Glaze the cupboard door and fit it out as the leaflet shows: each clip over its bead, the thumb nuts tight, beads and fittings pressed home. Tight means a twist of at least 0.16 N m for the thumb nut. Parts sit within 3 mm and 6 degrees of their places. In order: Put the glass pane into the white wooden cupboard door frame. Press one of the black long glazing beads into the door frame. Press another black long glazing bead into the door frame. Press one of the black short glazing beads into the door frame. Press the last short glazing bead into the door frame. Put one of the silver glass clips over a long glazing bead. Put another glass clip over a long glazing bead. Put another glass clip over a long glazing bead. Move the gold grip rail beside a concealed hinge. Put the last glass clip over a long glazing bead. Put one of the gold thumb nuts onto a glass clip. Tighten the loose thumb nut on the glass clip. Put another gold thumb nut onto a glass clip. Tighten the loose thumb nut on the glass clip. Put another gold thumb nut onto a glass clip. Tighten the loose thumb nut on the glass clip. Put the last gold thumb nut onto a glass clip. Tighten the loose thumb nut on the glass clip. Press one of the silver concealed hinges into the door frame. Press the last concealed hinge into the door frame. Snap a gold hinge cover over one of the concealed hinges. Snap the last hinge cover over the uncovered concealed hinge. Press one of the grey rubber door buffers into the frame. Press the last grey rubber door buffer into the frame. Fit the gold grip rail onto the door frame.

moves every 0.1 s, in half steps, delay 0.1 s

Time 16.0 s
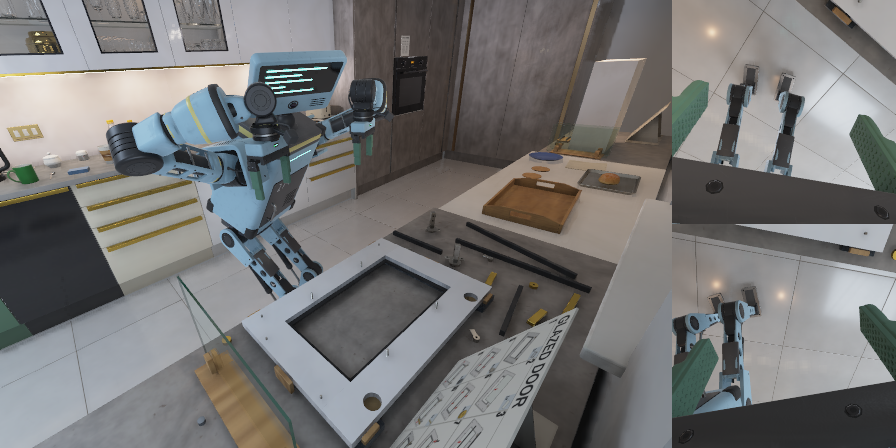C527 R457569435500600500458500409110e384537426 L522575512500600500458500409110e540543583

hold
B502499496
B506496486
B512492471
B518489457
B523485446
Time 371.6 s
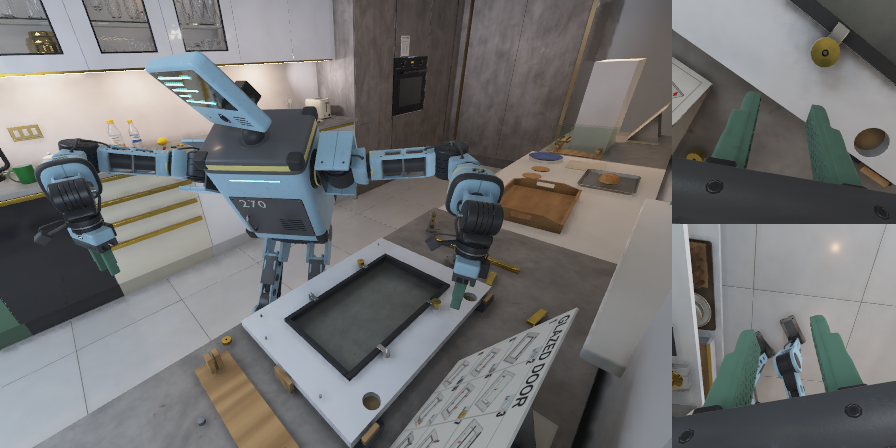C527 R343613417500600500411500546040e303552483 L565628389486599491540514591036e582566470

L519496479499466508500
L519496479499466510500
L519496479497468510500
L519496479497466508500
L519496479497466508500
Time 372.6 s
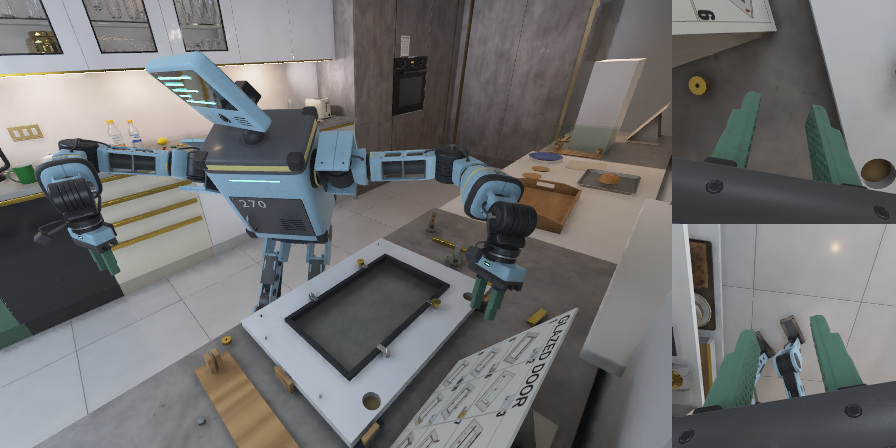C527 R343613417500600500411500546040e303552483 L575627377479595476476519595036e581568467

L518510471501468514500
L520514469501468514500
L520518467501468514500
L522520466503468516500
L522520464503470516500
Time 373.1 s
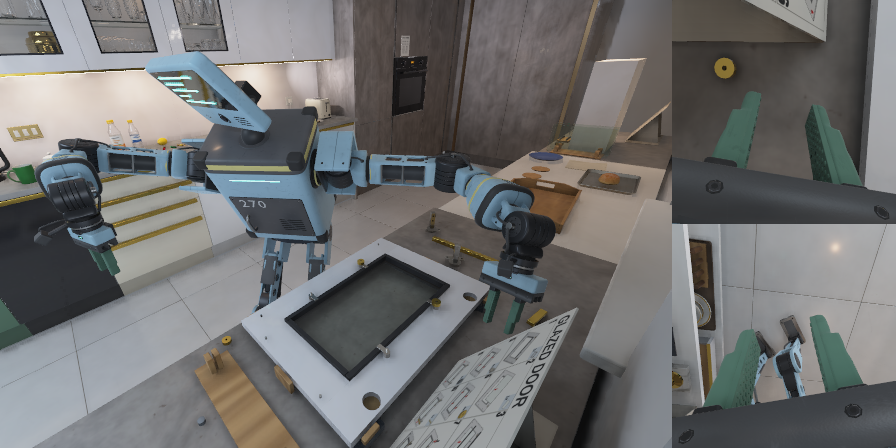C527 R343613417500600500411500546040e303552483 L580630368475592469446513583036e580573461

L523524460501470514500
L523528458501470514500
L519532459503474512500
L513534459503480510500e470526450
L508534467500488504500
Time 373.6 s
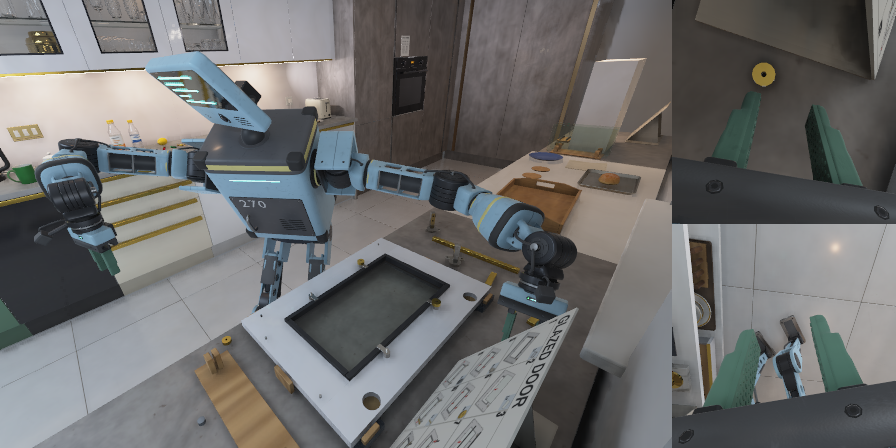C527 R343613417500600500411500546040e303552483 L586637358471589464424502565036e575583450

L502528476
L499520488
L499510492500500500500
hold
L500502498
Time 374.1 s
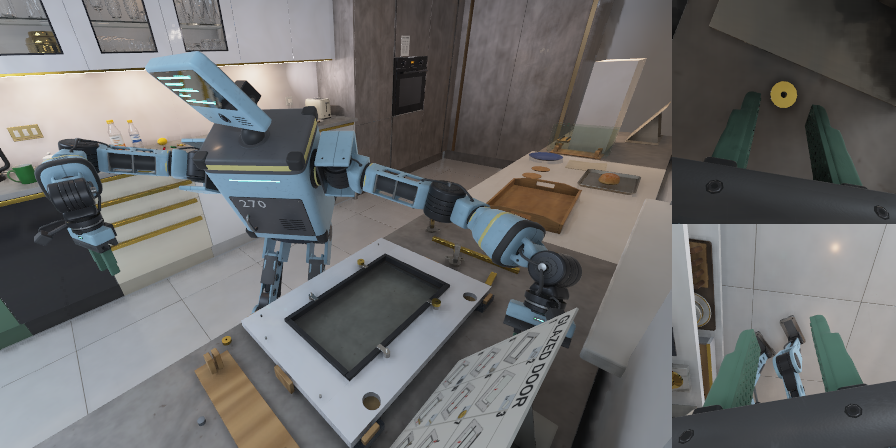C527 R343613417500600500411500546040e303552483 L587643352471588463421500561036e570587442

hold
hold
hold
L498506498
L496512494
L493518492
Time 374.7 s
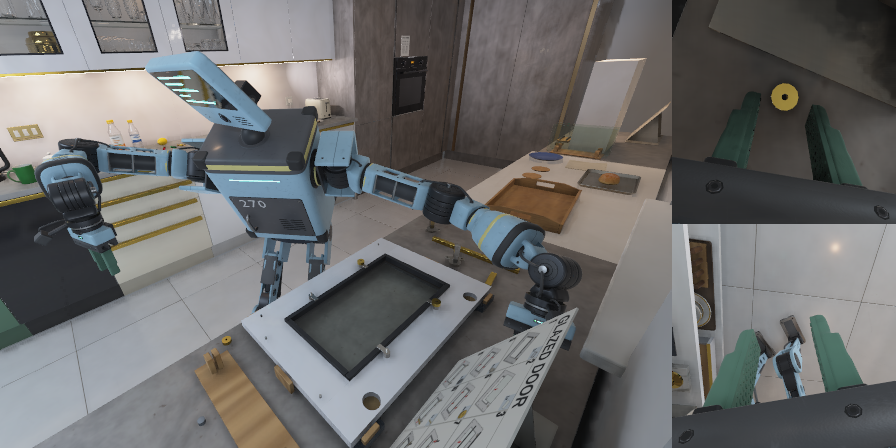C527 R343613417500600500411500546040e303552483 L587644352471588463421500561036e570587441

L491520491
L491520493
L493518492
L496512494
L498506498
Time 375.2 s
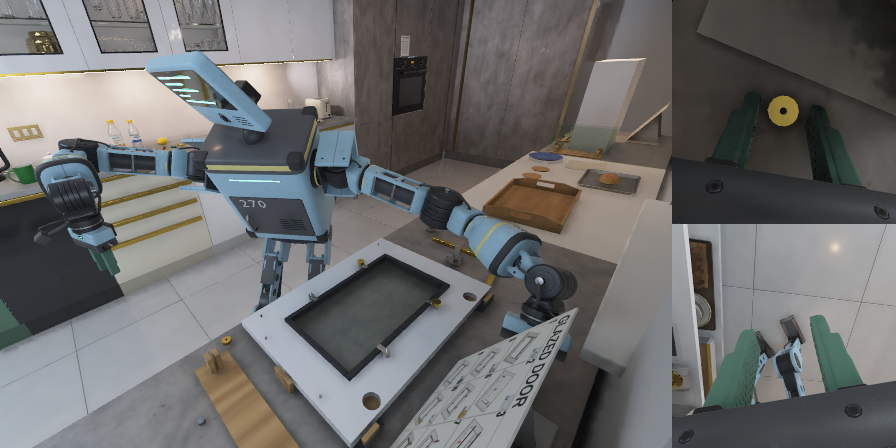C527 R343613417500600500411500546040e303552483 L585649350471588463421500561036e567589439

L500504500
L500502500
hold
hold
L500498500500500500494
hold
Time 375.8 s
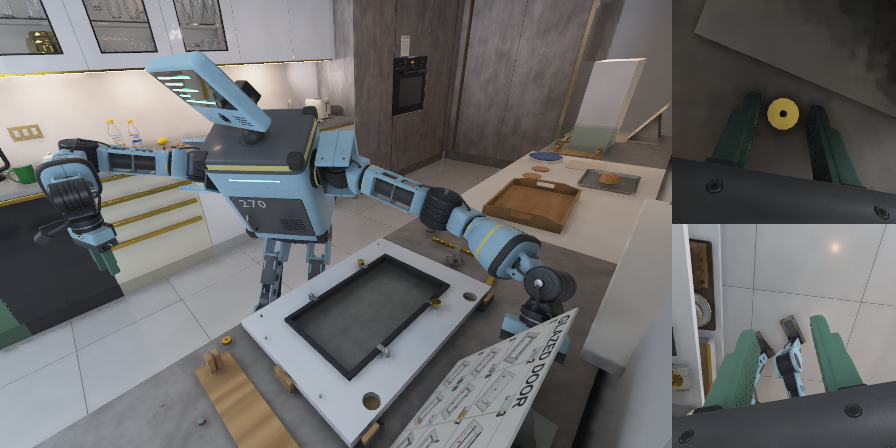C527 R343613417500600500411500546040e303552483 L585650349471588463421500561036e567590438

L500500500500500500494
hold
L500502500500500500494
hold
L500500500500500500494
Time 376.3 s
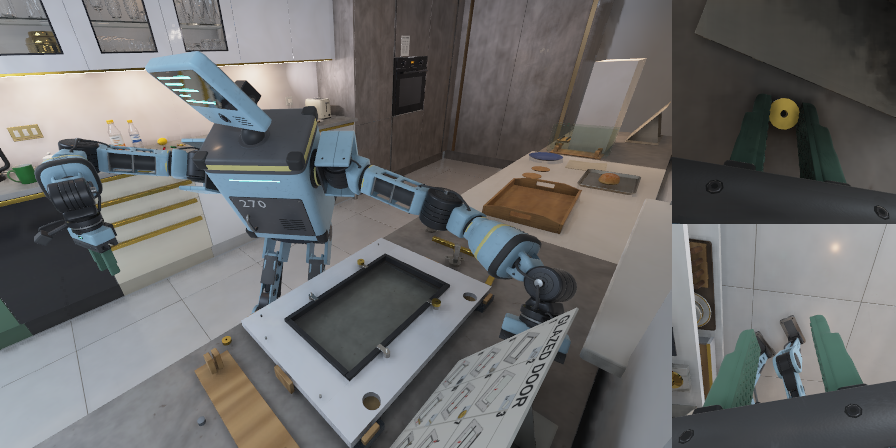C527 R343613417500600500411500546040e303552483 L585650349471588463421500561021e567590438

hold
hold
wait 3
L501476508
L499452516
L490434531500504500500
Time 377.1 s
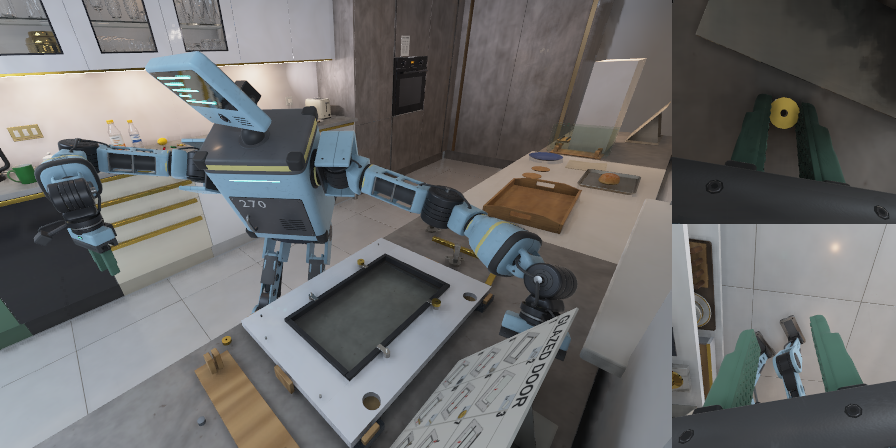C527 R343613417500600500411500546040e303552483 L585646350472588463421500561021e568589440

L475432542500508500500
L460436553500512500500
L446446558500514502500
L434456559500516502500
L424464554500516502500
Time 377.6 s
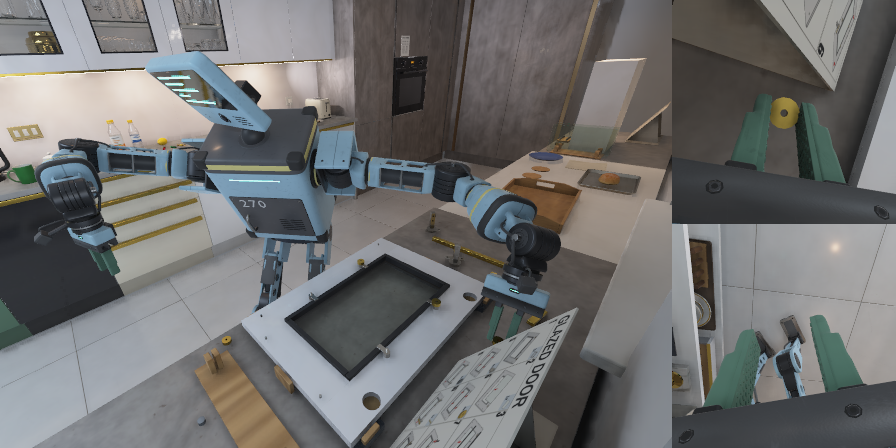C527 R343613417500600500411500546040e303552483 L575630363469588465426501568021e578577456

L417474540502516502500
L411482524502516502500
L404492509500516502500
L403498495500514500500
L403500487500514500500
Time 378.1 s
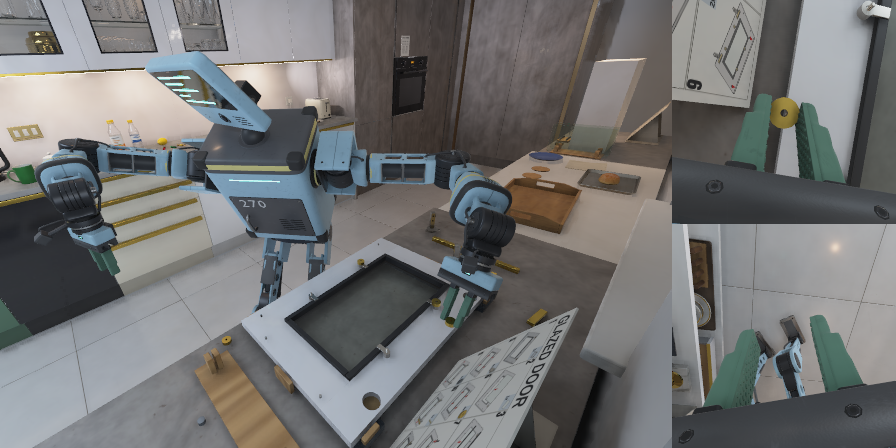C527 R343613417500600500411500546040e303552483 L552625370464588470437500578021e581571464

L407502485500514500500
L409506484500512502500
L409508484500512502500
L419508484498512500500
L435512487500508500500e481522463
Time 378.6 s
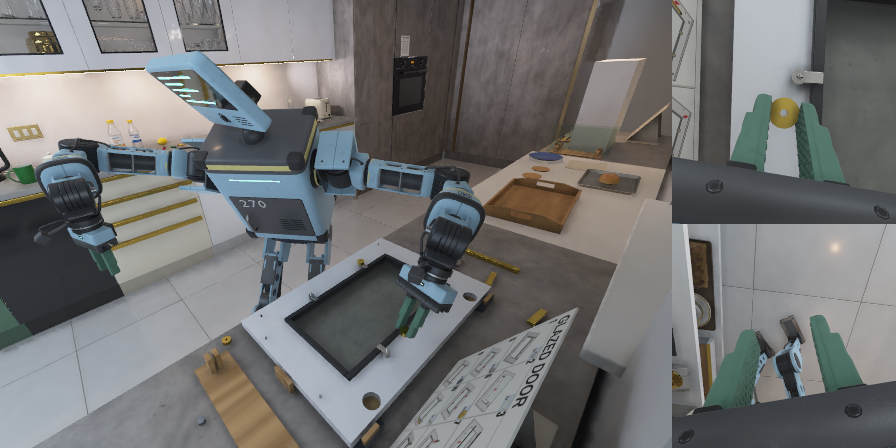C527 R343613417500600500411500546040e303552483 L527626366460588475447500585021e577580453

L459520493500504500500
L482524497
L496522500500502500500
L502516500
L502508500
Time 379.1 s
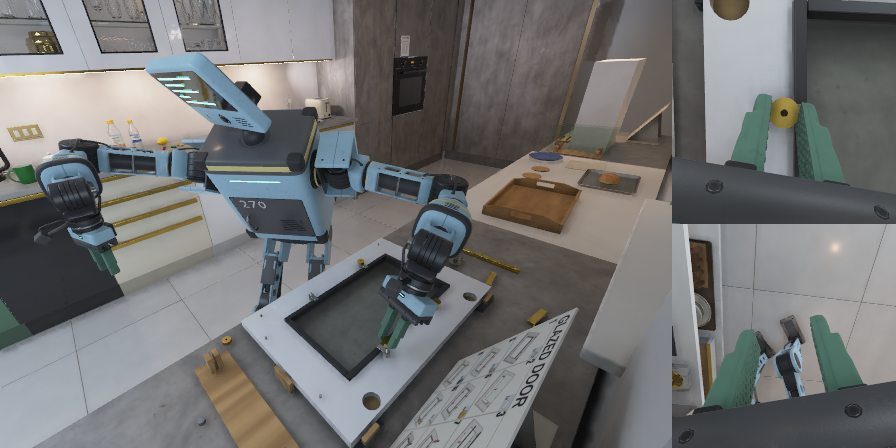C527 R343613417500600500411500546040e303552483 L519631364459588477450500586021e574584448

hold
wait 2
L500502500
L500506500
L500508500
L500506500
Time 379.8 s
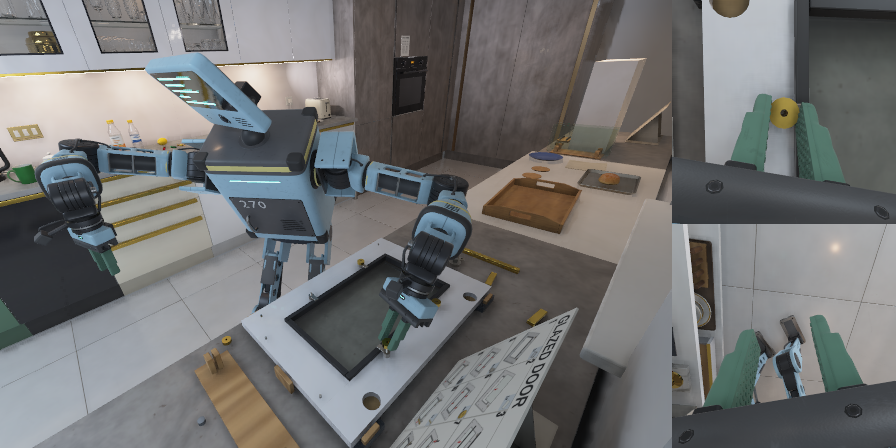C527 R343613417500600500411500546040e303552483 L520633365460588477450500586021e574584448

L500506500
L500506500
L498506500
L498506500
L500506500
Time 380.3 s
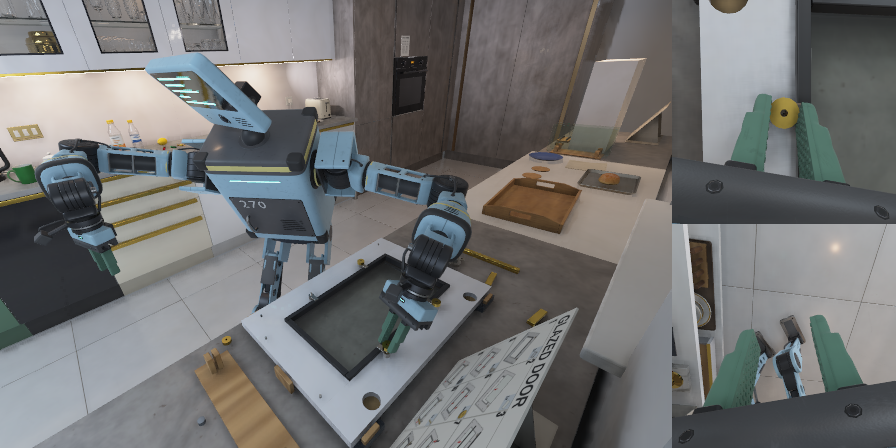C527 R343613417500600500411500546040e303552483 L520635365460588477450500586021e574584448

L500506500
L500506500
hold
hold
hold
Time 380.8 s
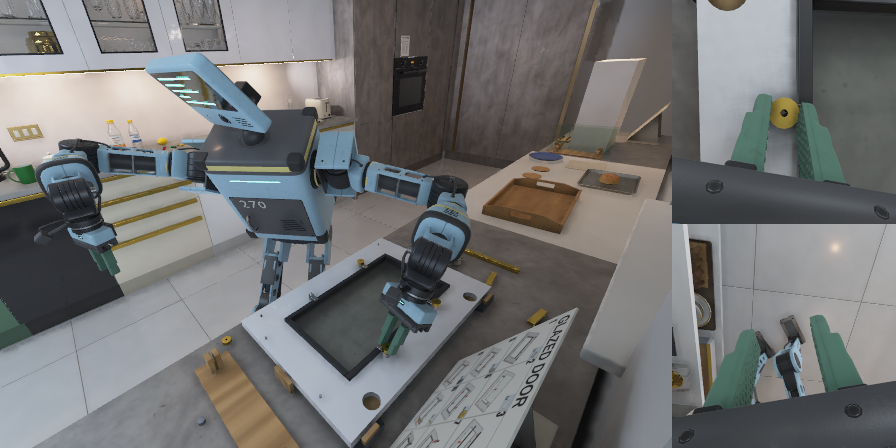C527 R343613417500600500411500546040e303552483 L519636364459588476450500586021e574585448

L500500502500500500514
L500500502500500500510
hold
hold
hold
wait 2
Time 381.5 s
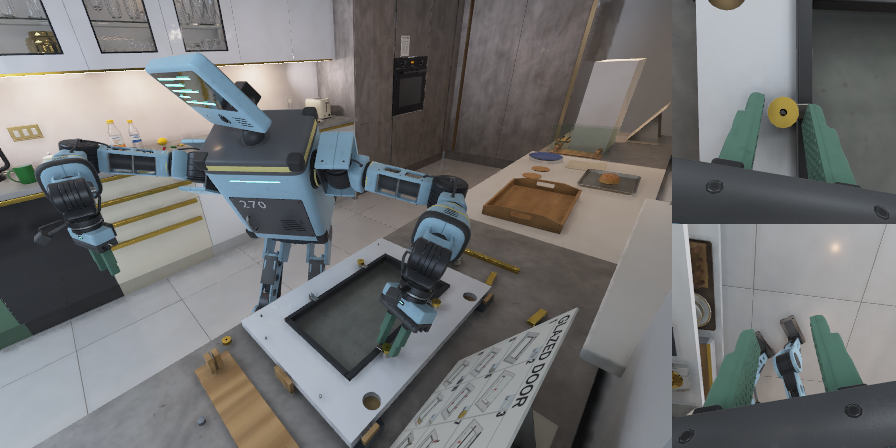C527 R343613417500600500411500546040e303552483 L519636365460588476450500586031e574585448

hold
L502500498503500492500
L502502500509500483500
L500504500512502477500
L500504500516502473500
L500504498518502471500
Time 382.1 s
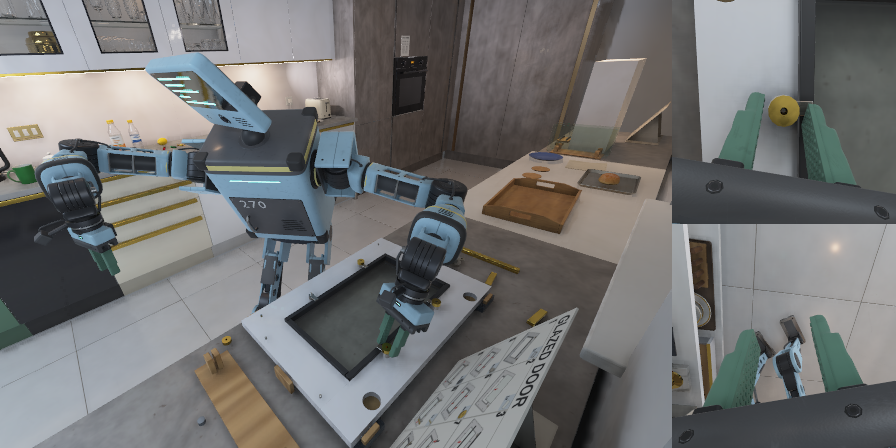C527 R343613417500600500411500546040e303552483 L520637365469593482450500587031e571586444

L500502498516502469500
L500500500514502473500
L500500502512502477500
L500500502511502483500
L500500500507502487500
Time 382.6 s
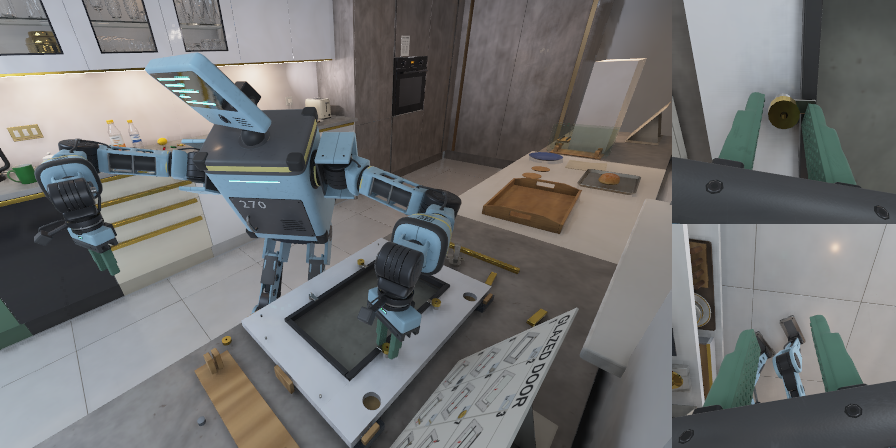C527 R343613417500600500411500546040e303552483 L520637365493600496452500588031e563589433

L500500500503502492500
L500500500502500496500
L500502500502500498500
hold
hold
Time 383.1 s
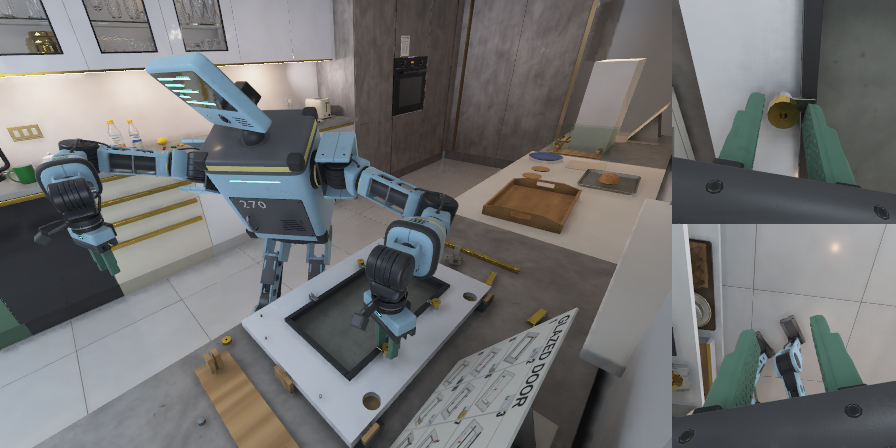C527 R343613417500600500411500546040e303552483 L520637365500600500453500588031e561589430

hold
L500500500500500500497
hold
L500500500500500500497
hold
L500500500500500500497
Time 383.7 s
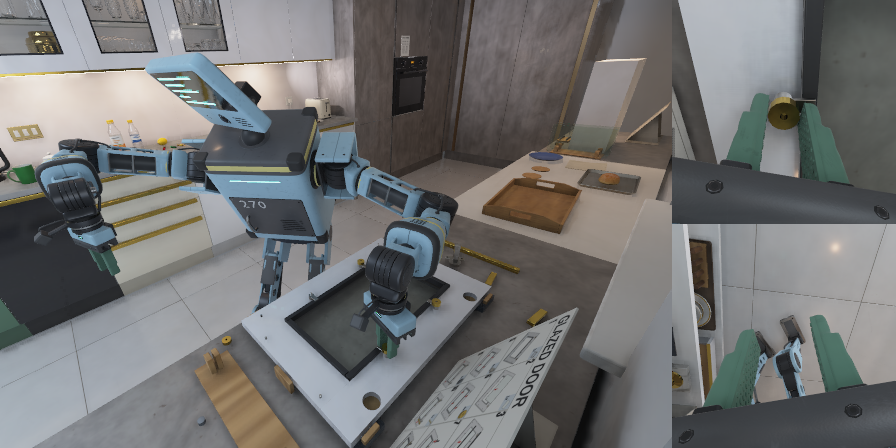C527 R343613417500600500411500546040e303552483 L520637365500600500453500588024e560589430

hold
L500500500500500500497
hold
L500500500500500500497
hold
hold
L500500500500500500497
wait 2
L500500500500512500500
L500502500500532500500
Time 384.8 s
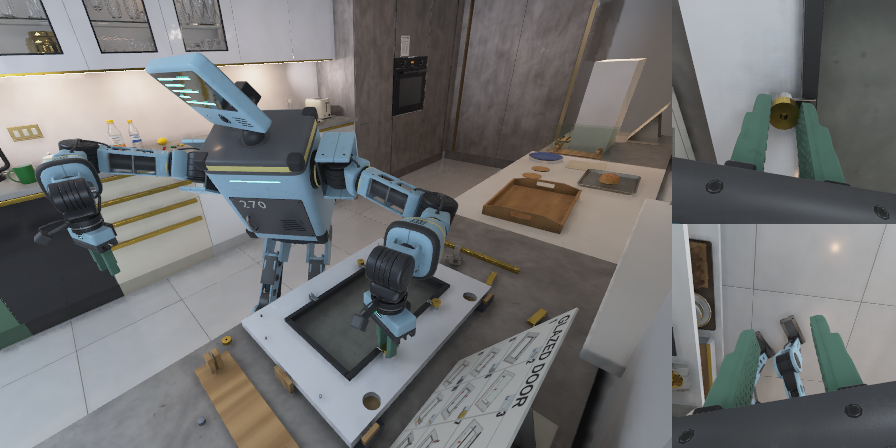C527 R343613417500600500411500546040e303552483 L520637365500600500453500589021e560589430

L500504500500552500500
L500504500500568500500
L500504500500576500500
L500504500500580500500
L500504500500580500500
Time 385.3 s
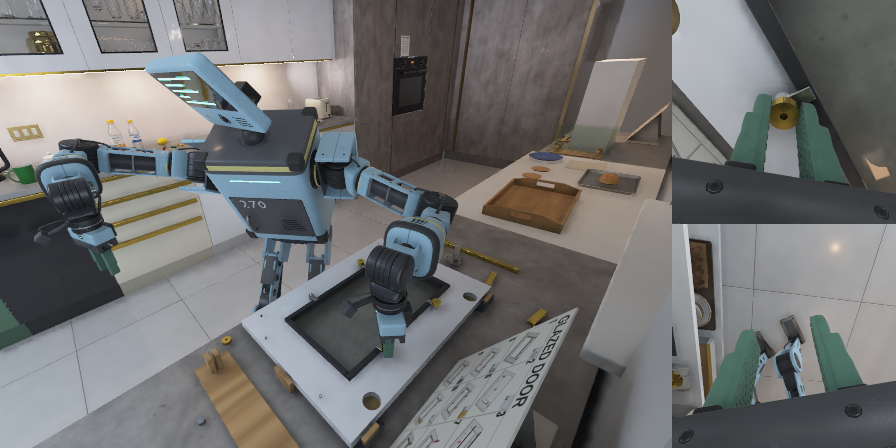C527 R343613417500600500411500546040e303552483 L520637365500600500508500600021e560589430

L500504500500578500500
L500504500500580500500
L500504500500580500500
L500502500500580500500
L500502500500580500500
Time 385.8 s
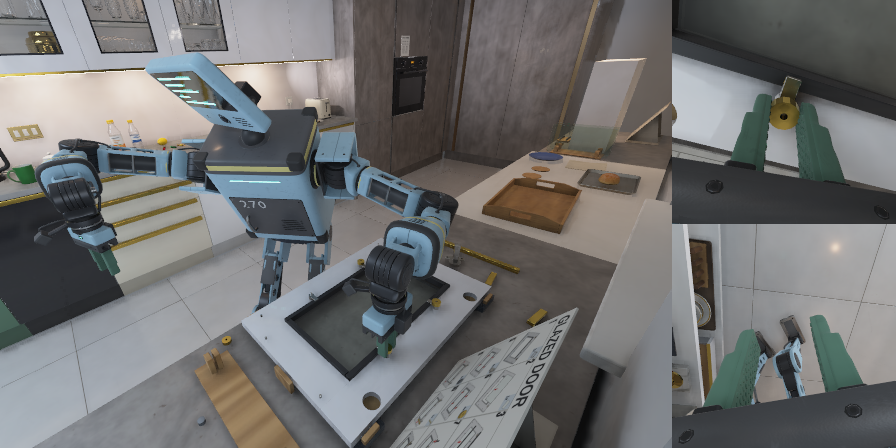C527 R343613417500600500411500546040e303552483 L520637365500600500573500568021e561589430

L500502500500578500500
L500504500500578500500
L500504500500578500500
L500502500500578500500
L500502500500580500500
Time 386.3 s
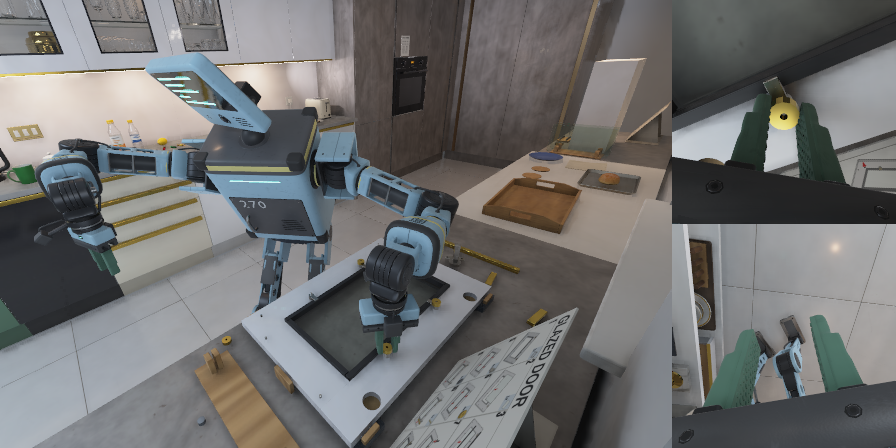C527 R343613417500600500411500546040e303552483 L520637365500600500600500502021e561588430

L500504500500578500500
L500504500500578500500
L500502500502578500500
L500502500502580500500
L498504500500578500500
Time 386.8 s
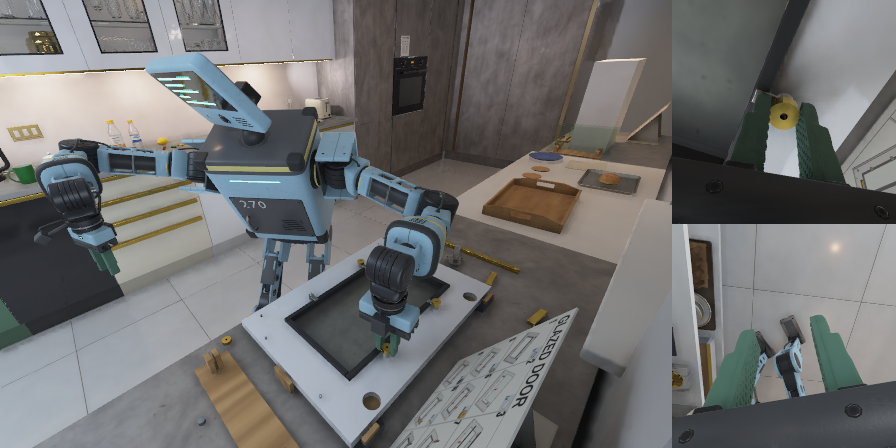C527 R343613417500600500411500546040e303552483 L520637365500600500575500434021e561588430

L498504500500578500500
L498502500500578500500
L498502500500580500500
L498502500500580502500
L498504500500580502500
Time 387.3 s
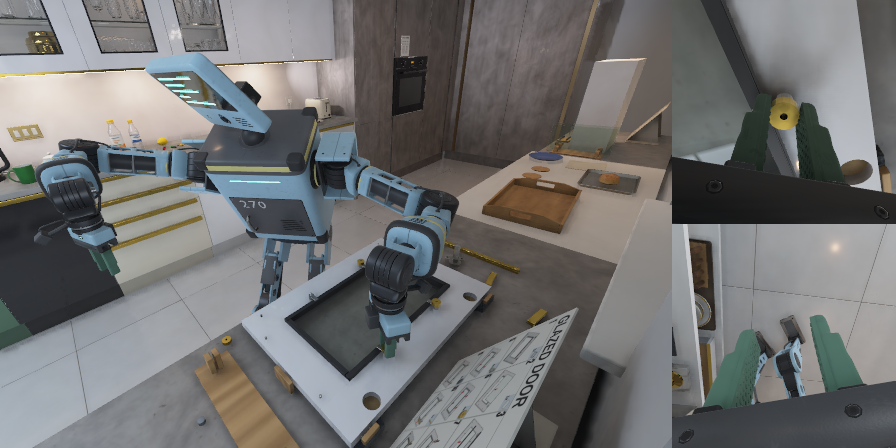C527 R343613417500600500411500546040e303552483 L520637365500600500512500401021e561588430

L498502500500578500500
L498502500500578500500
L498504500500578500500
L498502500500578500500
L498502500500580500500
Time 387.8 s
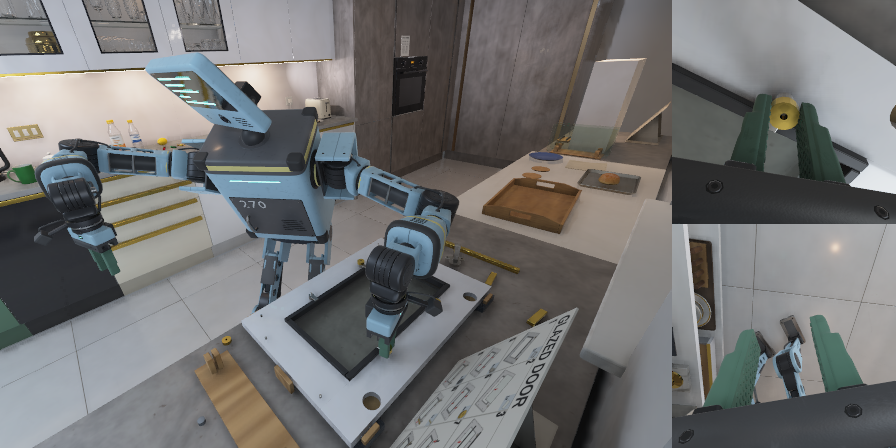C527 R343613417500600500411500546040e303552483 L520637365500600500443500418021e561588430

L498504500502580500500
L498502500502580500500
L498502500500578500500
L498502500500580500500
L500502500500576500500
